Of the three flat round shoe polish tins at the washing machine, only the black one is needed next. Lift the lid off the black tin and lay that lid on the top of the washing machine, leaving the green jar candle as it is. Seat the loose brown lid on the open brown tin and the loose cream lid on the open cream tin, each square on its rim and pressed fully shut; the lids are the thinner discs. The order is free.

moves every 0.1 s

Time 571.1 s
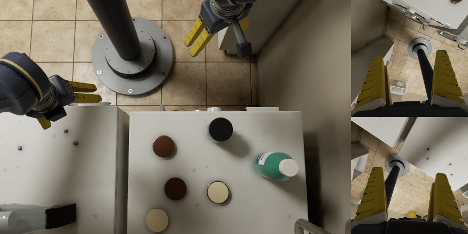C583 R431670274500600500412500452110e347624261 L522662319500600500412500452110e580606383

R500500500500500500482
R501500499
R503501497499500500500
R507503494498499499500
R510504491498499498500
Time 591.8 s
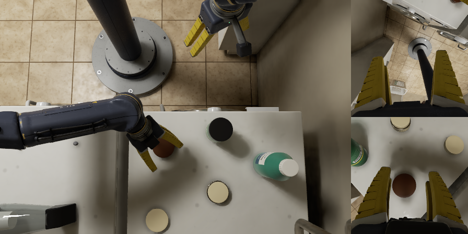C583 R489718244542578454426500432086e385640259 L522662319500600500412500452110e580606383

R496488467
R496494462
R496499460
R496502459500500500500
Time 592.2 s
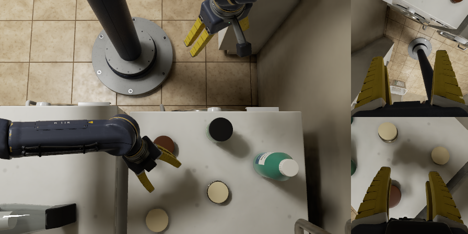C583 R488715228542579455426500432086e382638258 L522662319500600500412500452110e580606383

R495503460
R495504461
R495506461
R496507463
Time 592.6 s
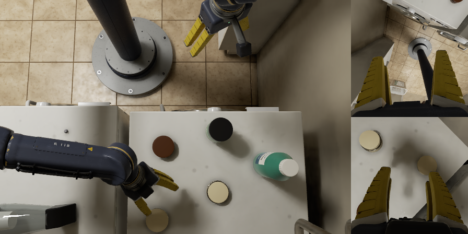C583 R486717210542579455426500432086e383640258 L522662319500600500412500452110e580606383

R497508465
R497509468
R497509471
R498509476
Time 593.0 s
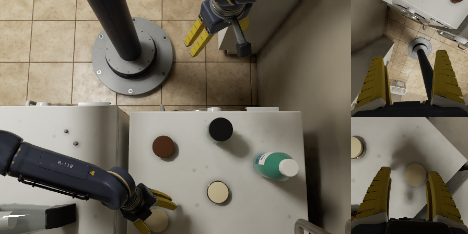C583 R485721196542579455427500432086e388643259 L522662319500600500412500452110e580606383

R499509481
R500507488
R499505493
hold
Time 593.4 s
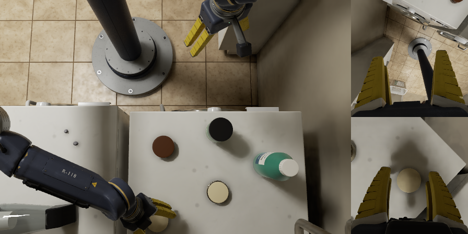C583 R485724190542579455426500432086e392647260 L522662319500600500412500452110e580606383

R500501499
hold
hold
R501502499500500500496
R501504498
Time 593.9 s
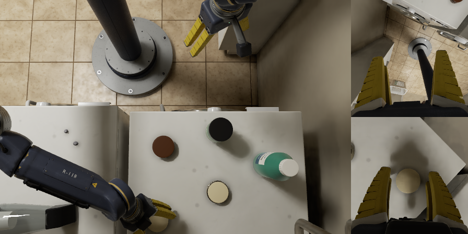C583 R485724190542579455426500432086e392647261 L522662319500600500412500452110e580606383

R502507497
R503509496
R504510497
R502510498
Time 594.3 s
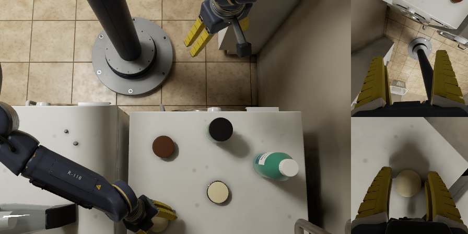C583 R486728189542579455426500432083e395650262 L522662319500600500412500452110e580606383

R501508499
R502505499
hold
hold
